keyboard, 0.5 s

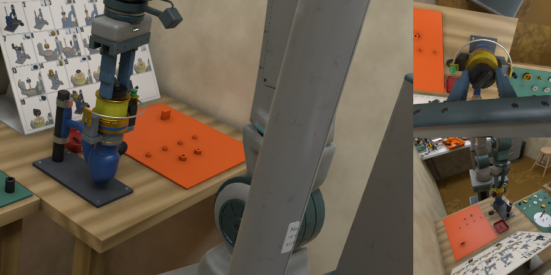R -87 359 909, 0 100 0, -42 0 -91, 42. Camera 564, 8 42 90, 98 -19 0

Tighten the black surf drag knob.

> z12
